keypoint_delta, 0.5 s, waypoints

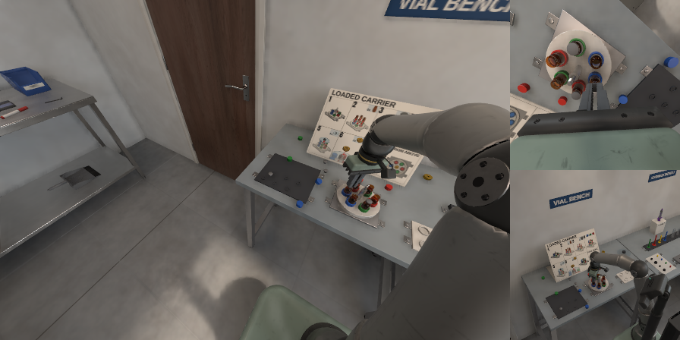R 349 474 386, 0 100 0, -99 0 -11, 7. Base. Camera 557, 0 72 69, 100 0 0

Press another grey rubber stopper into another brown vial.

R499496501505501501496501500 B500500500
